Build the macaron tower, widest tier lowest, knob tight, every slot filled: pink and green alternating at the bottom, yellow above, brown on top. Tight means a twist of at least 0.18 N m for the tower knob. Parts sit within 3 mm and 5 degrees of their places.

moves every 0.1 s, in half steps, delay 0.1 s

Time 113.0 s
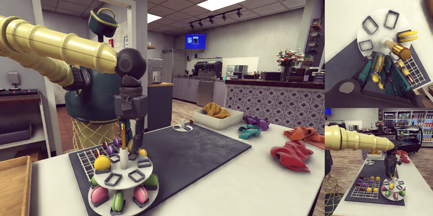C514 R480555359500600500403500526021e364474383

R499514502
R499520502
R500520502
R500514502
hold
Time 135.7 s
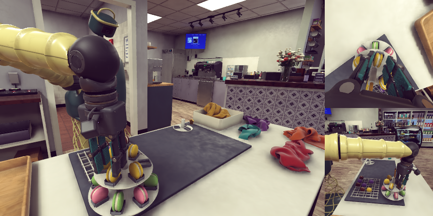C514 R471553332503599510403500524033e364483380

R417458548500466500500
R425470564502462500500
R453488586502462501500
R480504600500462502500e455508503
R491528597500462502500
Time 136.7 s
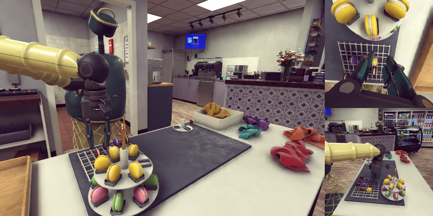C514 R450560371495600509410500456033e335484382

R484564558502472500500
R486546543502480500500
R493522522500490500500
R498506509500496500500
hold
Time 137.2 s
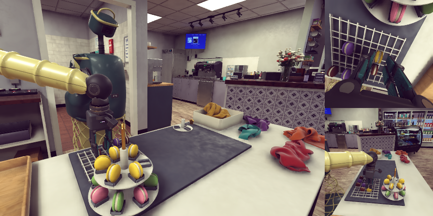C514 R446573383494600508420500440033e332488381

hold
hold
hold
R500522500
R500544500
R500548502e509522494
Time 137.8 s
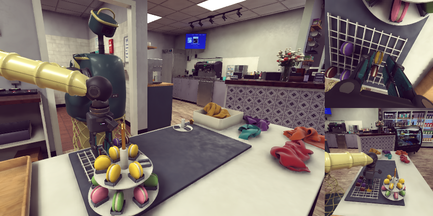C514 R446576383494599508420500439033e333489381

R503538503
R500522502
hold
hold
hold
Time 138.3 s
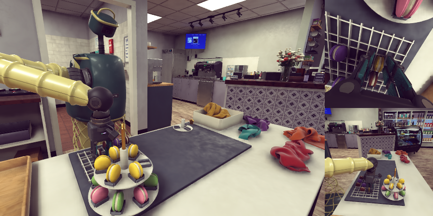C514 R446583383494599508420500439033e334492380

R500498502500500500467
hold
hold
hold
R502496500
R500476500
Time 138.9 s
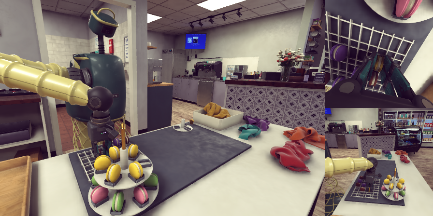C514 R446583383494599508420500439021e334492380

R502454500500498500500
R515438494500486500500
R532434488500474500500
R549440483500466502500
R561446481500464500500
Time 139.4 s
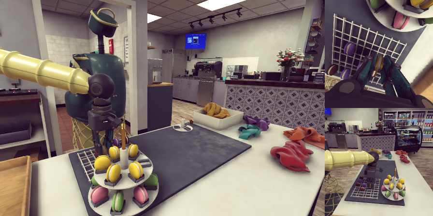C514 R449571381493599508427501432021e336488380

R566452477498464500500
R566454477498464500500e565484498
R567454479500462500500
R565454480500462498500
R565454478498464499500
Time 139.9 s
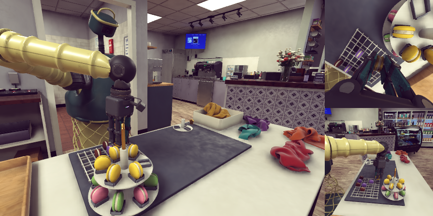C514 R467557375490599505455500411021e354482380

R565454478498464500500
R565460471500464500500
R563470462500464498500
R553484450498462499500
R540502438498462500500
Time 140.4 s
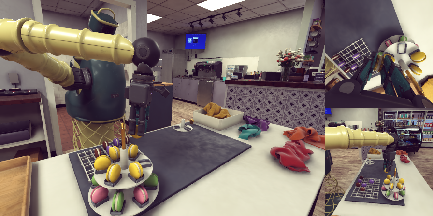C514 R485546367490599502489501401021e372478382

R527522434498464500500
R515538436498466499500
R505542455498472499500
R500536477500480498500
R500522492
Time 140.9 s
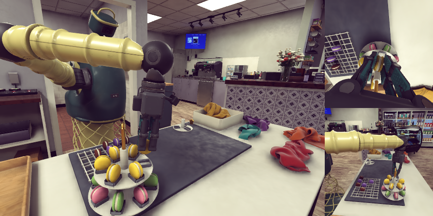C514 R491552351490599498521501402021e381483382

R500506498498498500500
hold
hold
R497506503
R494512501
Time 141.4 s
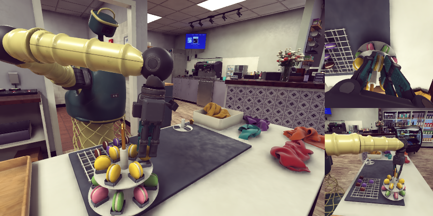C514 R491555350490599497525500403021e382485382

R496518501
R499520502
R500514502
R500504502
hold
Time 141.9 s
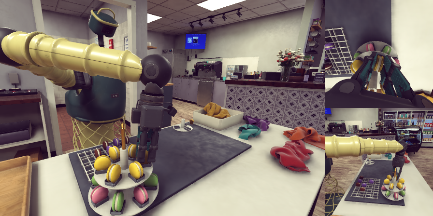C514 R491559350490599497525500403021e381486381

hold
hold
hold
hold
hold
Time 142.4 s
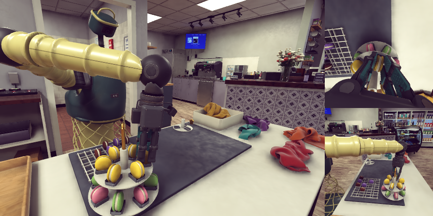C514 R491559350490599497525500403021e381486381

hold
hold
hold
hold
hold
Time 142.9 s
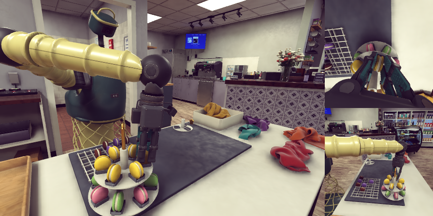C514 R491559350490599497525500403021e381486381

R500500500500500500515
R500500500500500500512
hold
R500498502
R500490502
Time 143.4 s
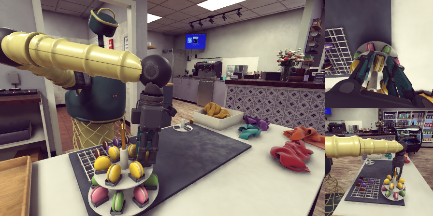C514 R491559350490599497525500403033e381486381

R500470502
R507452513
R523444544500504500500e508482508
R539450573500510500500e521480511
R543466590500520498500e526472514
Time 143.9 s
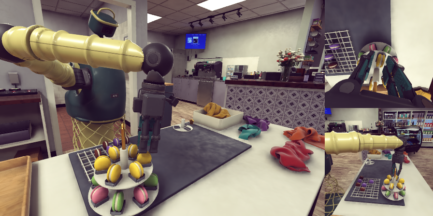C514 R493551354490599498524500403033e382483382

R539484597501526498500e524476513
R534500601501528498500e523484511
R534514601501528498500e525492508
R535518600501528498500e529494509
R535518598501530498500
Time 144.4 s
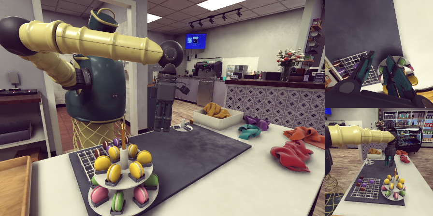C514 R503547381492600500501500400033e388478386

R533518597501530498500
R531518599501528498500
R532518601500528498500
R534518603500528498500
R534518601499528496500
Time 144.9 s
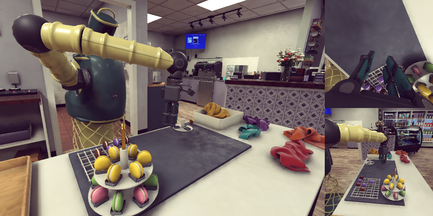C514 R512552408494600501474500404033e398474390

R532520601501528496500
R534520601501528498500e551496524
R534520603500528498500e557496529
R534522601500528498500
R531522599500528498500
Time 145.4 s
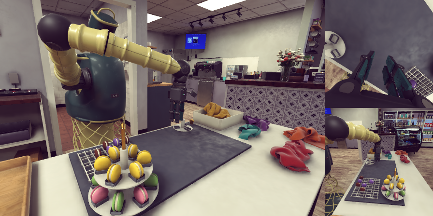C514 R521558436496600502449499414033e413472397

R531520599499528496500
R534520601499528496500
R534518603500528498500
R534518603500528498500
R532518601500528498500
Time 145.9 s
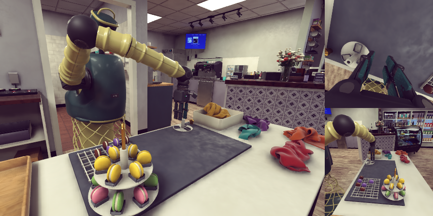C514 R530564464498600501428499431033e430468410

R529518592500526498500
R524514570500520498500
R516510546500514498500
R505506519
R499502504
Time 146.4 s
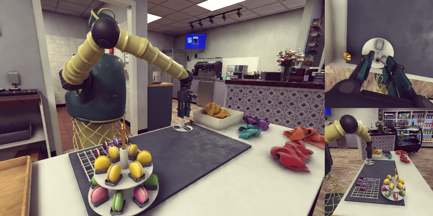C514 R537568485500600500415500448033e444466423

hold
hold
R500514500500500500507
R500530500
R500542500
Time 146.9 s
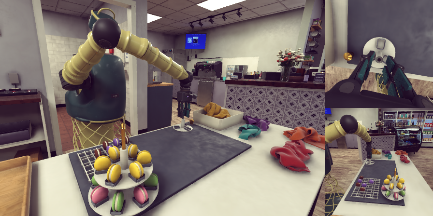C514 R537570486500600500414500448038e444467424

R500546500
R502538501
R502526501
R500514500
hold
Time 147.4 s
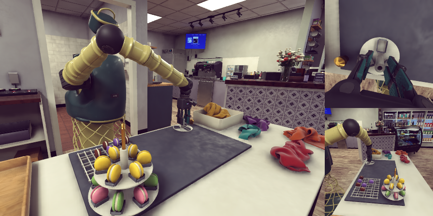C514 R537580486500600500414500448040e448472424

hold
hold
R500500500500500500460
hold
hold
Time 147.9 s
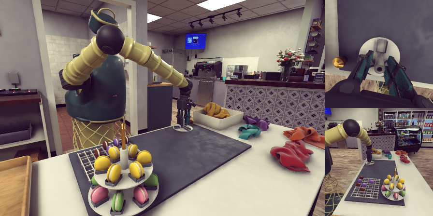C514 R537581486500600500414500448032e448472424

hold
R500496500
R500478500
R498458500
R498452500
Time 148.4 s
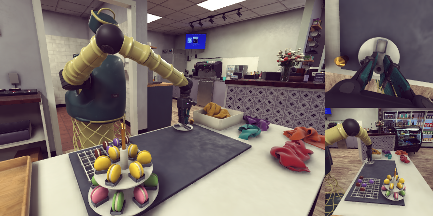C514 R537578486500600500414500448017e447471424

R500456500
R502474500
R500492500
hold
hold
hold
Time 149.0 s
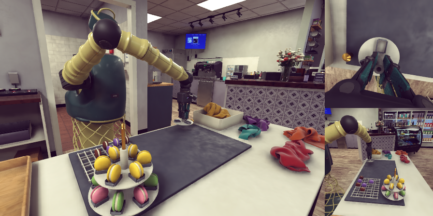C514 R537570485500600500414500448017e445467424

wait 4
R492484485
R485466467
R475450442e449484461
R466446422500498500500
R462446413
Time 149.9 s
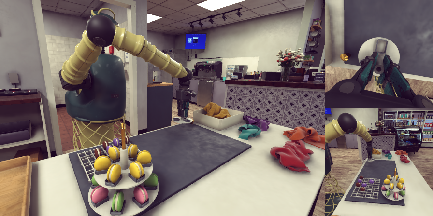C514 R534564478500600500414500449017e438464419

R462448415500498500500
R463448417498496500500
R463448417
R461448417500498502500
R461446417500498502500
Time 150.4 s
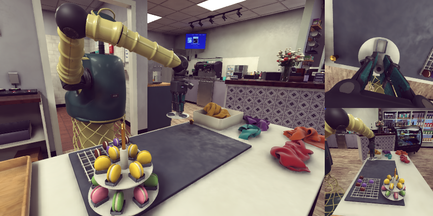C514 R524550455501600500416501446017e418459407

R463444417
R464444412498498500500
R463446410498496500500
R463448410e438502474
R464448412500498502500
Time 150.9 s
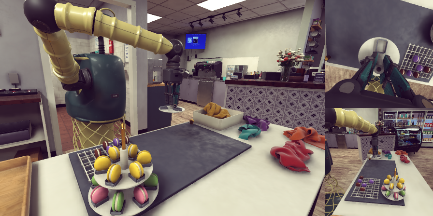C514 R513535431501600500417501444017e398456399

R462448413
R462452415498498500500
R462458413498496500500
R458468407
R457476403500498500500
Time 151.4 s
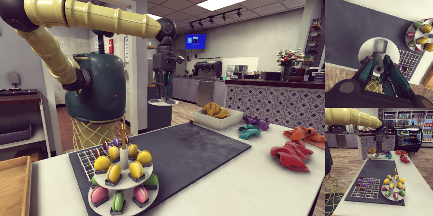C514 R502522406500600500418500442017e383457393

R457480402500498500500
R454486400498498500500
R457492402498498500500e461522485
R457498403498498500500
R457500403498498500500
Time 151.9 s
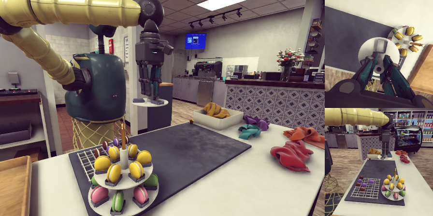C514 R490517379501600500420501441017e370461389

R459500403498498500500
R457504403498498500500
R460512407498496500500
R470522429
R482526459
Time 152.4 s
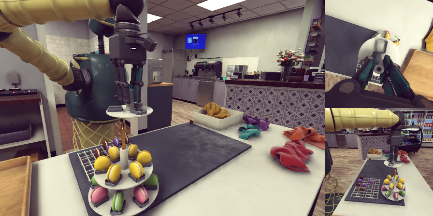C514 R478518352500600500421501438017e363467386

R492516485
R500504498
R500498502500500500500
hold
hold
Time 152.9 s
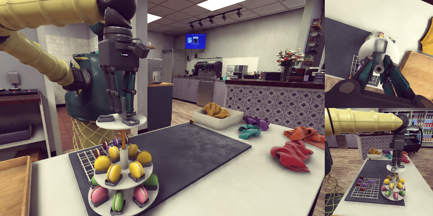C514 R476522346500600500421500438017e362469385

R502500501
R503502503
R503504503
R500506502
R500508500
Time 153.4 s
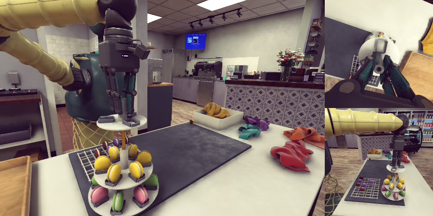C514 R476523346500600500421500438017e362469385

R500508500
R500508502
R500506502
hold
R502500500
